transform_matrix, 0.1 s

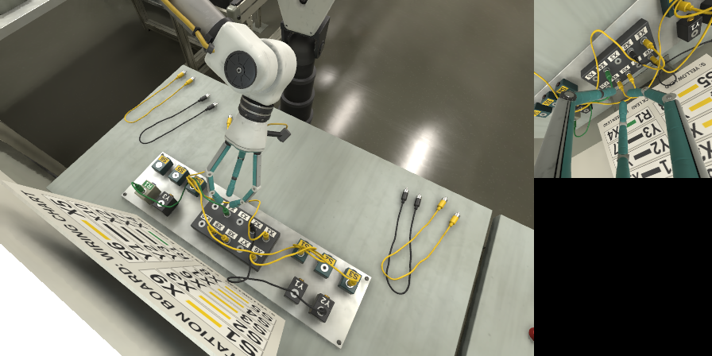R 615 72 152, 56 -9 -83, 80 31 51, 22, tips 0 -22 199, 13 8 200, -13 8 200. Base. Camera 771 259 688, -40 -22 -89, -45 89 -2
matrix: -0.213 0.804 0.555 0.615 0.946 0.311 -0.088 0.072 -0.243 0.507 -0.827 0.152; gripper: 0.022; thumb: 0.000 -0.022 0.199; index: 0.013 0.008 0.200; middle: -0.013 0.008 0.200
base: 0.000 0.000 0.000

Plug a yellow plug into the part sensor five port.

matrix: -0.253 0.894 0.370 0.576 0.942 0.315 -0.116 0.053 -0.220 0.319 -0.922 0.171; thumb: 0.000 -0.021 0.199
